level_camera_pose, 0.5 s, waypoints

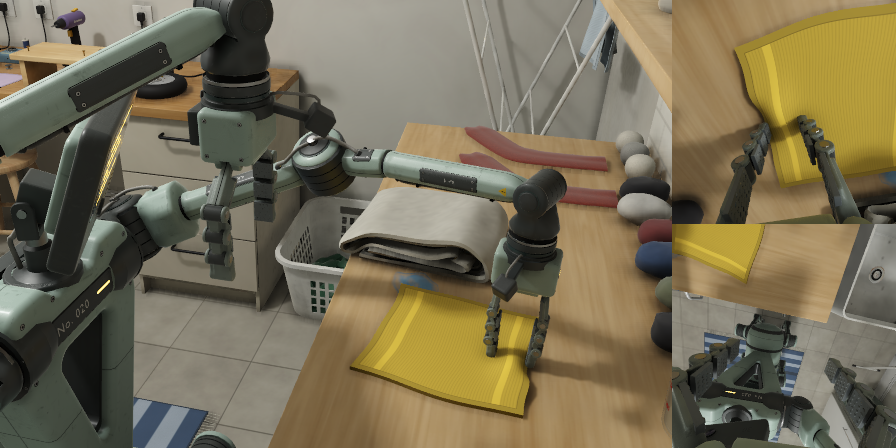R -89 361 621, 0 100 0, -23 0 -97, 116. L 265 606 767, 0 100 0, -92 0 39, 42. Camera 629, 1 47 88, 100 -2 0
R478590405500600500477500403116 L566651442500600500408500539042

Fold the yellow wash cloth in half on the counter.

L566653442500600500408500539023
